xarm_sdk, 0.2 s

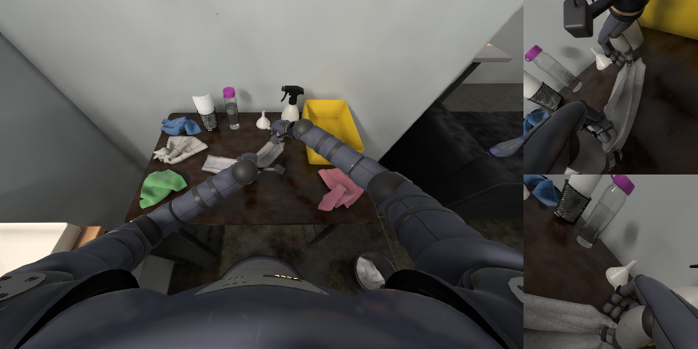R 692 -63 709, 18 10 -98, 87 45 21, 18, tips 15 31 124, 21 63 125, 4 63 125, -13 64 121, -27 66 109. L 507 35 709, 7 0 -100, -100 -3 -7, 17, tips 15 -32 124, 21 -64 125, 4 -63 124, -13 -62 122, -28 -63 110. Base. Head 0 57. Camera 120 0 1300, 54 0 -84, 0 -100 0
right.set_servo_cartesian([692.2, -62.7, 708.8, 168.2, 0.0, 117.7])
right.set_gripper_position(157)
right.move_thumb(14.5, 30.7, 124.2)
right.move_index(20.8, 63.4, 125.3)
right.move_middle(4.1, 63.3, 125.5)
right.move_ring(-12.6, 63.8, 121.5)
right.move_little(-27.3, 66.0, 108.9)
left.set_servo_cartesian([507.3, 35.4, 708.7, -175.9, -0.1, -88.4])
left.set_gripper_position(149)
left.move_thumb(14.7, -31.9, 124.0)
left.move_index(20.8, -64.3, 125.3)
left.move_middle(3.9, -63.3, 124.5)
left.move_ring(-12.8, -61.8, 121.7)
left.move_little(-27.7, -62.6, 109.6)
base.move(0.0, 0.0, 0.0)
head.move(0.1, 57.4)

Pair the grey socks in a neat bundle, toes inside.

right.set_servo_cartesian([692.3, -62.6, 708.6, 168.2, 0.0, 117.7])
right.set_gripper_position(162)
right.move_thumb(13.5, 29.9, 124.1)
right.move_index(21.5, 63.4, 125.3)
right.move_middle(4.1, 63.8, 125.3)
right.move_ring(-12.5, 64.0, 121.2)
right.move_little(-27.0, 65.9, 108.9)
left.set_servo_cartesian([509.1, 37.3, 726.5, -176.9, -0.1, -91.9])
left.set_gripper_position(201)
left.move_thumb(14.8, -27.5, 124.3)
left.move_index(21.1, -65.8, 124.9)
left.move_middle(3.9, -65.3, 125.5)
left.move_ring(-12.7, -65.2, 121.8)
left.move_little(-27.7, -67.6, 109.6)
